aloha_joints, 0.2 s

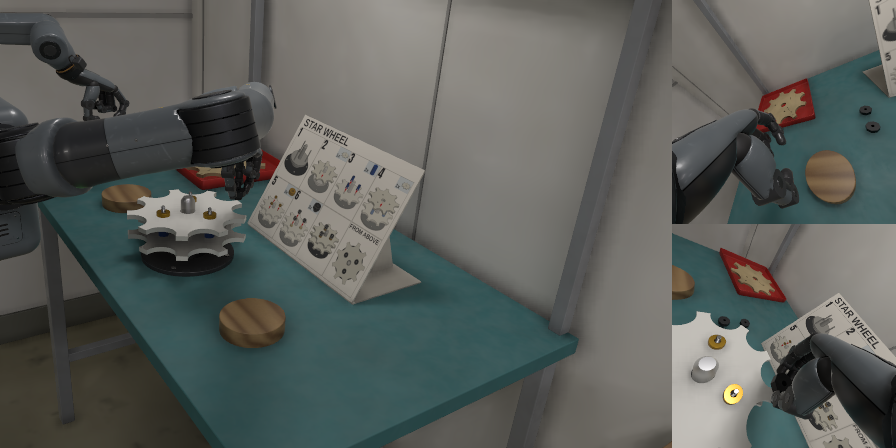R joints 96 76 -90 109 -92 48 -150, 539 -95 1028, 0 -1 -100, 88 47 -1, 24, tips 16 28 123, 25 68 124, 6 69 124, -13 42 57. L joints 107 124 -103 124 -93 56 -138, 465 341 1068, 4 -13 -99, -97 -25 -1, 21, tips 17 -21 107, 26 -72 109, 6 -44 75, -13 -41 66. Torso joints 636. Base. Camera -216 -1130 1539, 65 64 -41, 72 -68 9
[1.865, 2.163, -1.791, 2.171, -1.621, 0.969, -2.414, 0.22, 0.017, -0.021, 0.107, 0.026, -0.072, 0.109, 0.006, -0.044, 0.075, -0.013, -0.041, 0.066, 1.678, 1.333, -1.564, 1.911, -1.605, 0.838, -2.624, 0.25, 0.016, 0.028, 0.123, 0.025, 0.068, 0.124, 0.006, 0.069, 0.124, -0.013, 0.042, 0.057, 0.636, 0.000, 0.000, 0.000]

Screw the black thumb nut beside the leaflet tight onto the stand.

[1.864, 2.164, -1.793, 2.171, -1.621, 0.967, -2.415, 0.22, 0.017, -0.020, 0.107, 0.026, -0.073, 0.109, 0.006, -0.044, 0.074, -0.013, -0.041, 0.066, 1.699, 1.199, -1.523, 1.890, -1.565, 0.845, -2.673, 0.10, 0.019, 0.051, 0.115, 0.025, 0.054, 0.121, 0.006, 0.056, 0.119, -0.013, 0.041, 0.057, 0.636, 0.000, 0.000, 0.000]
